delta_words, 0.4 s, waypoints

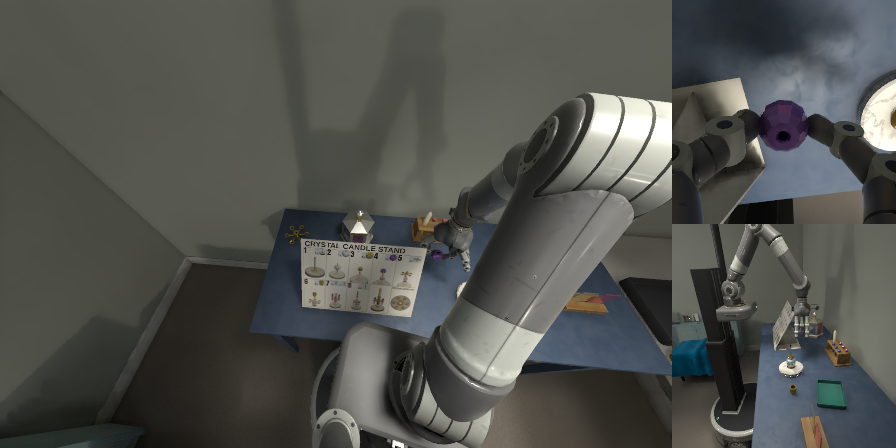R 374 726 403, 0 100 1, 95 0 -31, 34, tips 0 -31 175, 30 99 175, 0 27 178, -30 103 173. Base. Camera 905, 0 80 60, 100 0 0

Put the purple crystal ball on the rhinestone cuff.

R right 74 up 30 near 52 tipnear 1 cw 2 close 15t500526490i500497501m500459481r500495502 B500500500
